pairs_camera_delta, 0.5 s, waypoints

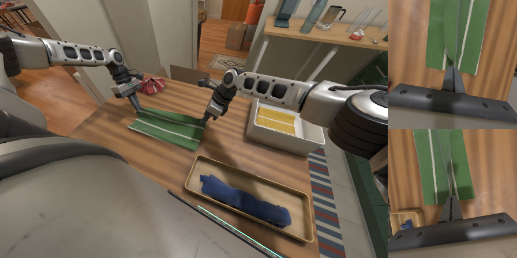R 40 -34 543, -42 57 71, 30 -66 69, 2. L -263 -101 607, 21 78 59, -42 61 -67, 2. Base. Head 29 54. Camera 1339, 0 -58 -81

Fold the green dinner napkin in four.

R: position x=+6 y=-2 z=+37 rotation rx=-1.0 ry=-1.3 rz=-0.6 grip=-1 | L: position x=+6 y=-1 z=+23 rotation rx=-1.5 ry=-0.1 rz=+0.7 grip=-2 | base forward=+0 left=+0 turn_left=+0.0
